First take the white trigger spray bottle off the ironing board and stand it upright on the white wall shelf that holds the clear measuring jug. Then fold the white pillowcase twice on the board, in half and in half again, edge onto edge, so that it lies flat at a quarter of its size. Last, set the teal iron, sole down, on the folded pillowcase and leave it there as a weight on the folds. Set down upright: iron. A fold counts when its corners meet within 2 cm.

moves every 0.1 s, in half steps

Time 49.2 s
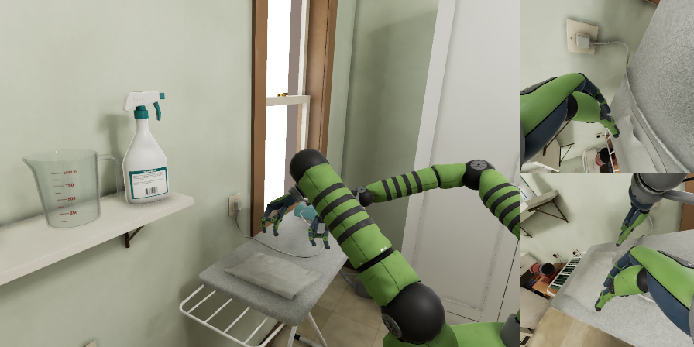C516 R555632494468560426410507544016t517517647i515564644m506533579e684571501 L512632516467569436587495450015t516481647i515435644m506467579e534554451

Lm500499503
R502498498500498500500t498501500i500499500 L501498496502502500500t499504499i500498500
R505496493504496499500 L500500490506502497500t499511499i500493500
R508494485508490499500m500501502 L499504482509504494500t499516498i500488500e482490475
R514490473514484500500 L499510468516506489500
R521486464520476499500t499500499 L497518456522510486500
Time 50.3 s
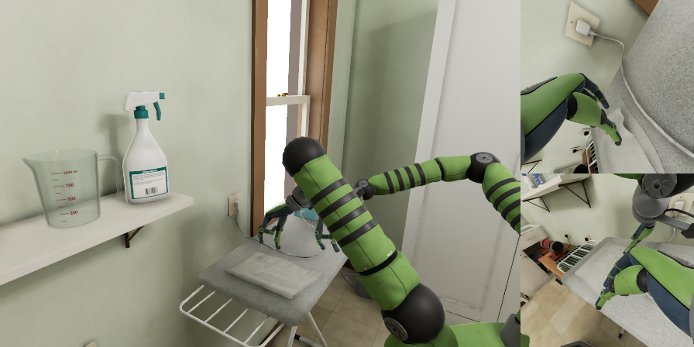C516 R561630484487575435402501521013t516520647i515563644m506534580e683563496 L511639505472586458580496440035t516495646i515423644m507467581e527542430

R530482447530464497500 L501544465516508487500
R530482447530464497500 L503546479511504492500
R530482447530464497500 L502544488
R530482445530464497500m500500502 L501538494
R530482445530466497500 L502530498t499503499i500498500
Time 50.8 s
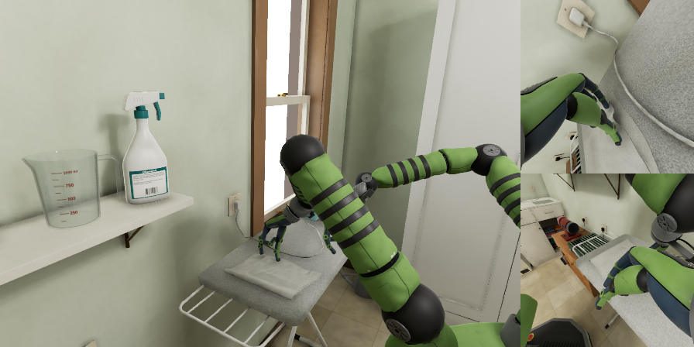C516 R567628475502587450400501498013t516520647i515563644m506534580e682555491 L511648501476591465578497437035t516495646i515423644m507467581e525541425

R532482444530466497500 L500518500
R532484446530466497500 L501508504t499503499i500497500
R530484447528466498500
R529486451526468498500 L501502506t499503499i501496500
R522488458522474498500 L501502506500500500500t499504499i501494500
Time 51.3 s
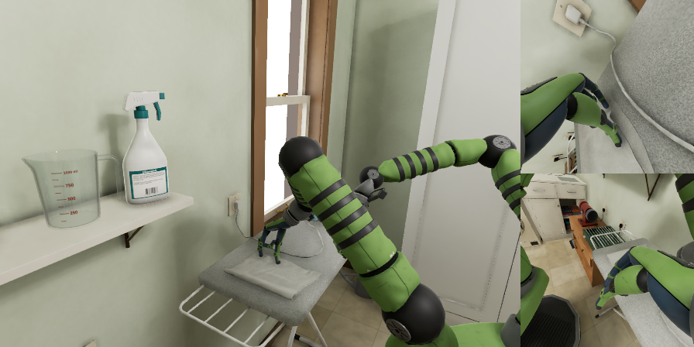C516 R573625465513594470403505476013t516520647i515563644m506534581e682547485 L511650501476591466578497437038t516497645i514422643m507467581e525542427

R517490469516480497500 L501502506
R511494480510488498500 L501502506t499506499i501493501e491510508
L501502506i501493501
L499502506500500500500t499505499i501493501
L499502506t499501500i501493501
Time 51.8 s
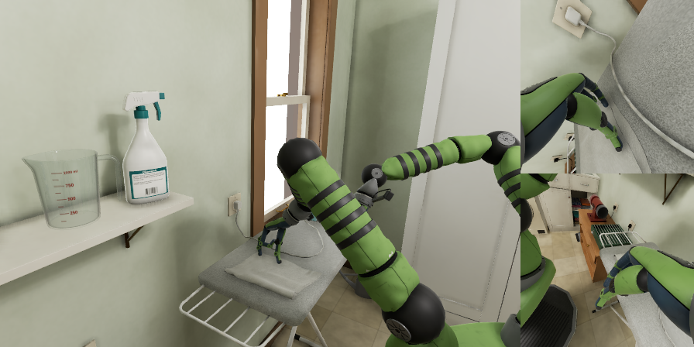C516 R576624462516596478406508468013t516520647i515563644m506534581e681544482 L511650503475591466578498437046t515504644i515418643m507466581e524543428

R502498500 Lt500499500i502493501
L500500502500500500500t500498500
L500490500i502493501
L500478500t500499500
L500458500
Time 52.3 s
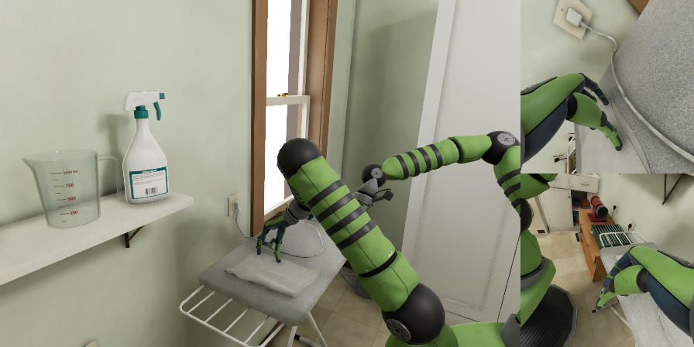C516 R575624462516596478406508468013t516520647i515563644m506534581e681544482 L510649503475591466578498437048t515502644i516412644m507466581e524543428

Rm500500502 L502442500i499500500
L504442497i499504500
L504450497i499505499
L504468497
hold
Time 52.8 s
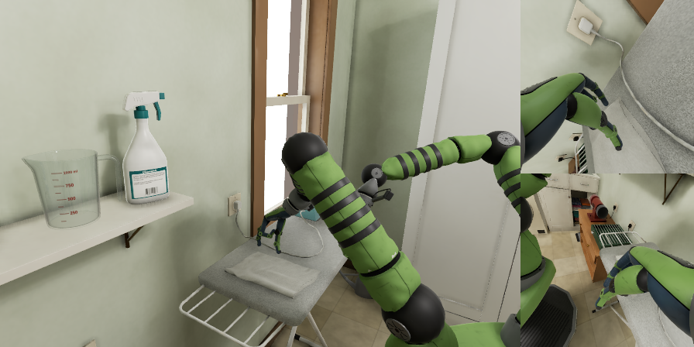C516 R575624462516596478406508468013t516520647i515563644m506534581e681544482 L510640503475591466578498437046t515502645i515416644m507466581e526539424

Li500501500
Rt499497498
hold
hold
L497496496502494500500t500497500i500503500
L493496493504488501500t500492501i500508500
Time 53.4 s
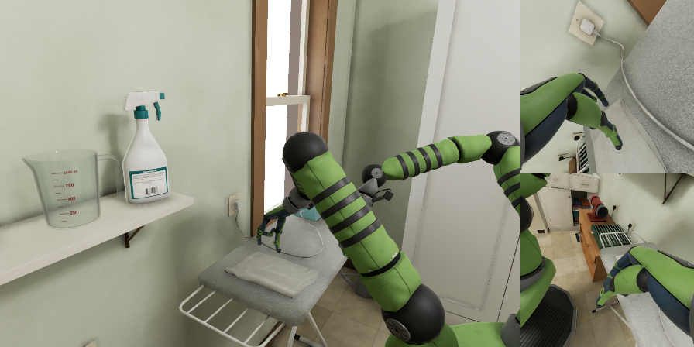C516 R575624462516596478406508468011t517523647i515563644m506534582e681544482 L510639503476591466579498438043t515500645i515418644m507466580e527539424

L484496488506478501500t500488501i500512500
L479496483508468501500t500488501i500512500
L474496480510462500500t499488501i500512500
Rt499497499i500498500 L472496478512458500500t499497501i500502500
R494502499502494502500 L470496475514456500500t498495500i500503499m500502497
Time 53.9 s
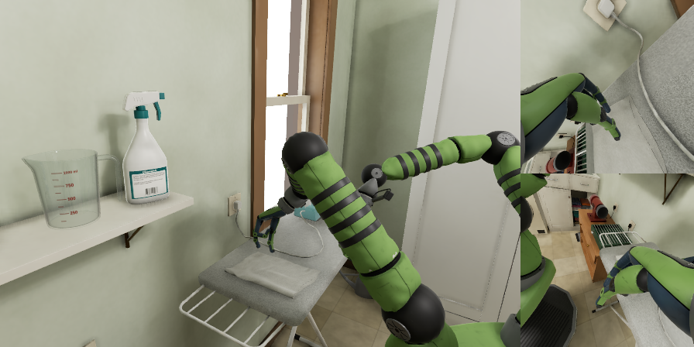C516 R575624462516596478406508468010t517523647i515563644m506534582e681544482 L506639500483593467590501457024t517488647i515433644m507465580e526539423

R482504499505488503500 L470496475514454502500i500503500m500502501
R461510498507478505500 L470496475514454502500t499497500e489508498
R443514499509470507500 L470496475512454502500t499495500
R431518501511464508500 L470496475512454500500i500502499m500502500
R423520500513460508500 L470496475514454500500t499498500i499500500m500501501
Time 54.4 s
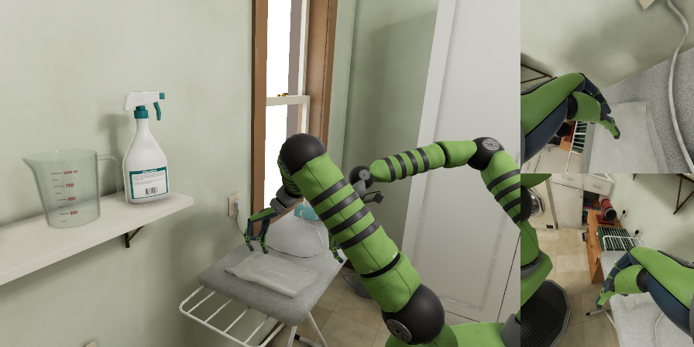C516 R566627463515598485412507453010t517523647i515562644m506534582e673550484 L500639496492596472599504487018t517484647i515437643m506465580e525540422

R421520501514458510500 L470496475514454500500i500501500
R419522501516456510500 L470496475514454502500t498497501i500503500m500501498
R419522501516456510500 L470496475512454500500t498499500i501500500m500501501
R419522501516456510500 L470496475512454500500t499496500i500502499m500501499
R419526503514456510500 L472496474512454500500m501501497
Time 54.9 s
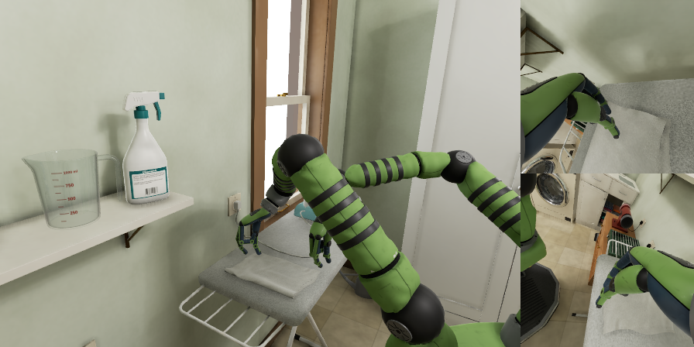C516 R550631464512599499429508430010t517523647i515562644m506534582e655560485 L494639492500598480598504518016t516483647i516439643m506465580e524540421

R421530503514456510500 L472496474514454502500m501500496
R428538506511462508500 L472496474514454502500i500501500m500500496
R434544507509470509500 L472496474514454500500t499500499i500497501m500501501
R447552513507480505500 L471496472512454500500m500502503
R458558515505488503500 L471496472512454500500
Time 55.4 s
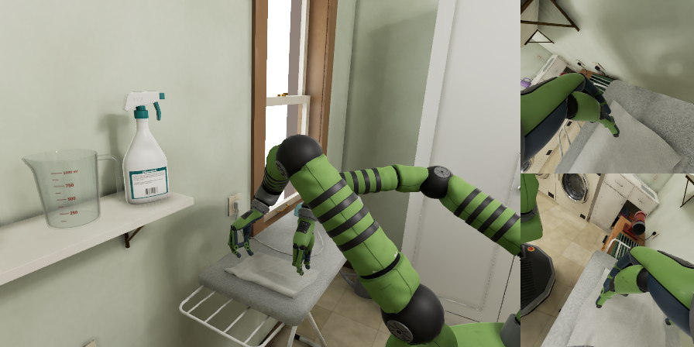C516 R536639466506600507445510417010t517523647i515562644m506534582e639572482 L489639487504599490588501547015t517481647i515437643m506465579e523540420

R470558515 L471496472512454500500t498500500m500501501e486506490
R478552512 L472496474514454500500m500501501e486506488
R487542506 L472496474514454500500e486506488
R494534503 L474496474514454500500
R498522498 L474496474512456502500
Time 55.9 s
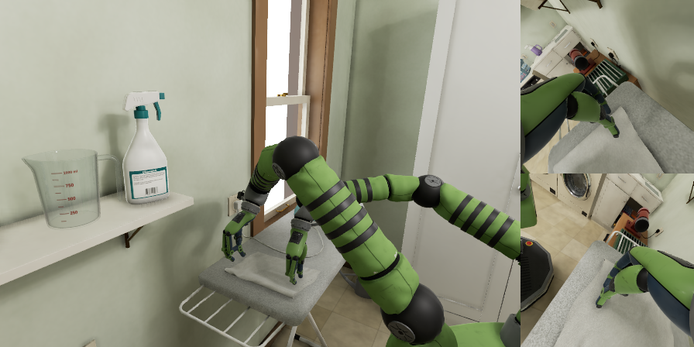C516 R532649468506599508446510416010t517523647i515562644m506534582e633579481 L483639483506600501570495572016t516482647i515437643m506465580e521540417

R499512494500502502500 L476496476512458502500
R498504490500504502500 L480496479510466500500
R500502488m501500500 L485496484508474501500
R500500488500504500500t498497499 L490498489504484499500
R500500486500504500500 L497498494
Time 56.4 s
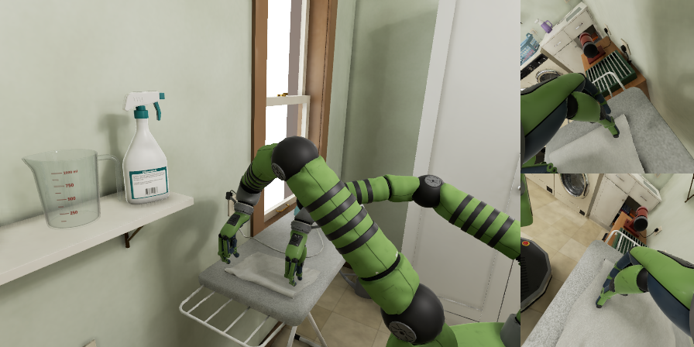C516 R532650467505600508445510417009t517523647i515559643m507534581e634579481 L479638480505600507555491583016t516482647i515437643m506465580e520540415

Rt497496500i499503501m500499500
R501498492t497494500i499505501
R501488496t497494500i499507501
R501474496t497495500
R501454494t498498500i500505501
